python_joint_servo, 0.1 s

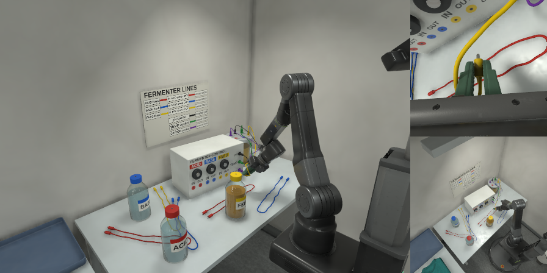R joints 31 36 101 68 34 -60, 513 -166 887, 63 23 -74, -27 -83 -49, 12. Torso joints 430. Base. Camera -233 806 1537, 70 -63 -33, -68 -73 -3
arm.servo_j([0.544, 0.620, 1.758, 1.191, 0.600, -1.051])
arm.gripper.move(0.012)
torso.move(0.430)
base.move(0.000, 0.000, 0.000)

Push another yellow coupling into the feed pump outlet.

arm.servo_j([0.543, 0.630, 1.775, 1.316, 0.544, -1.296])
arm.gripper.move(0.000)
